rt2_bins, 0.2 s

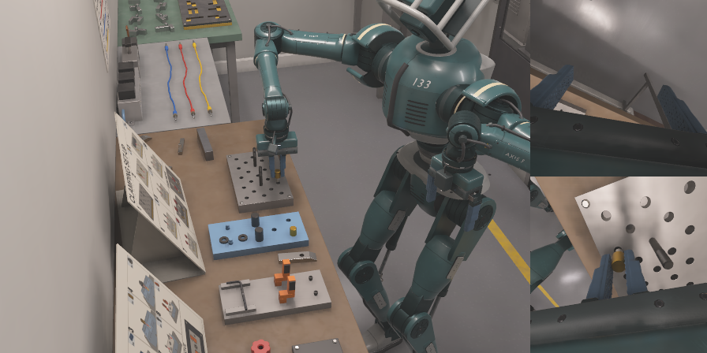R 409 -172 67, 0 0 -100, 92 -39 0, 17. L 269 351 226, 0 0 -100, 0 100 0, 110. Base. Camera 1127 1121 1108, -38 -72 -58, -87 48 -3

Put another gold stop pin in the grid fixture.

0 127 128 125 128 128 128 235 128 128 128 128 128 128 0 128 128 128
